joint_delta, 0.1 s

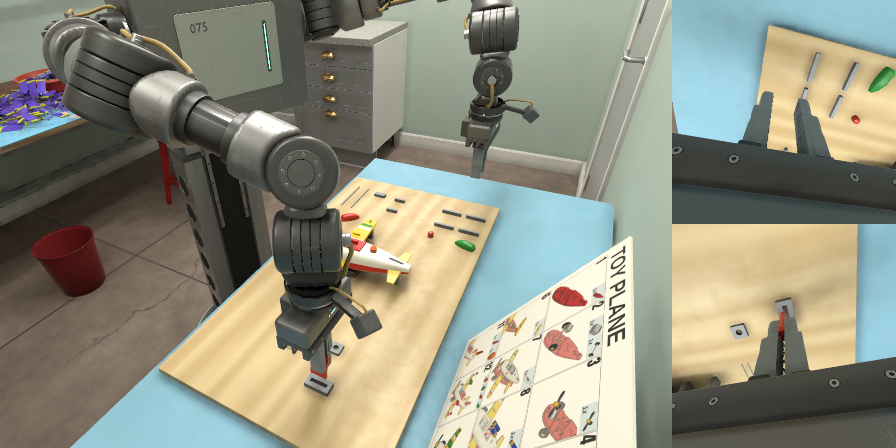R joints 96 8 -126 55 -63 24 -61, 660 -190 874, 0 0 -100, 38 -93 0, 4. L joints 110 46 -126 106 -66 8 -10, 502 365 918, 0 0 -100, 39 -92 0, 24. Torso joints 725. Camera 986 -390 1364, -67 49 -56, 62 79 -4

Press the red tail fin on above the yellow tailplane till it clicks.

R538489533550464496542496 L500500500499500500499500
